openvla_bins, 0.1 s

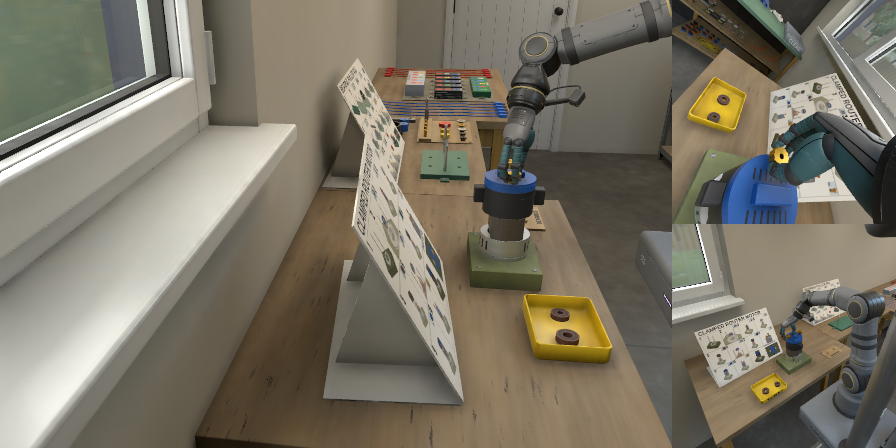R 313 -86 1101, 2 91 41, -57 34 -74, 17, tips 11 23 104, 19 53 106, 3 53 105. Base. Camera 575, -1 -91 -40

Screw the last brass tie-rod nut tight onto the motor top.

128 128 128 129 168 145 6 128 128 128 128 128 128 128 128 128 128 128 128
